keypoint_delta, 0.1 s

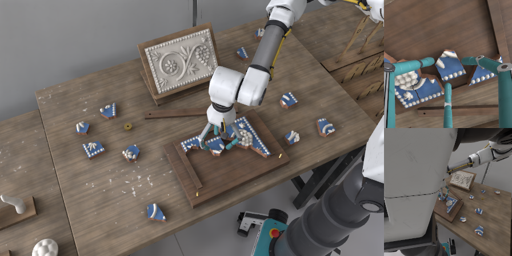R 86 940 558, -1 100 0, -89 0 46, 62, tips 0 -37 199, 32 19 199, -32 18 199. Base. Camera 997, 0 84 55, 100 0 0

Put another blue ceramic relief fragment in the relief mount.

R500484500506501499497501502t500500500i500500500m500500500 B500500500
